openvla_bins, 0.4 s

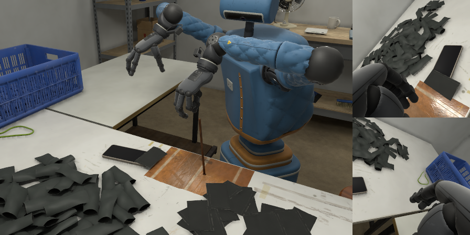R -109 -175 1098, -1 89 45, -95 12 -27, 96, tips 17 -13 122, 29 106 124, 6 107 125, -18 107 121. L 39 -21 939, 3 88 47, 78 -32 54, 27, tips 17 -24 123, 25 -67 124, 6 -68 124, -13 -41 66. Camera 573, 1 -89 -45

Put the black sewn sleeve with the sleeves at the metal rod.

128 128 128 128 128 128 255 128 128 128 128 128 128 128 128 128 128 128 128 64 163 141 126 93 115 74 128 125 128 128 128 128 128 128 128 128 128 129
